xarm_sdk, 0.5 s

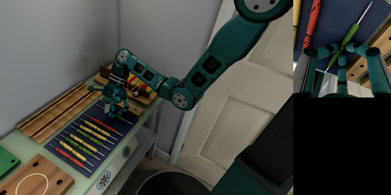R 400 158 21, 0 0 -100, 36 -93 0, 22, tips 0 -19 152, 17 10 152, -17 10 152. Base. Camera -108 453 653, 54 -50 -67, -60 -79 10
arm.set_servo_cartesian([399.9, 158.2, 21.1, -179.8, -0.1, 21.0])
arm.set_gripper_position(124)
arm.move_thumb(0.0, -18.7, 152.4)
arm.move_index(16.8, 9.7, 152.2)
arm.move_middle(-16.6, 9.6, 152.3)
base.move(0.0, 0.0, 0.0)

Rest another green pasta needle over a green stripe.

arm.set_servo_cartesian([399.9, 157.8, 17.8, -180.0, 0.0, 20.9])
arm.set_gripper_position(3)
arm.move_thumb(0.0, -16.9, 152.8)
arm.move_index(9.8, 5.5, 152.9)
arm.move_middle(-9.8, 5.5, 152.8)
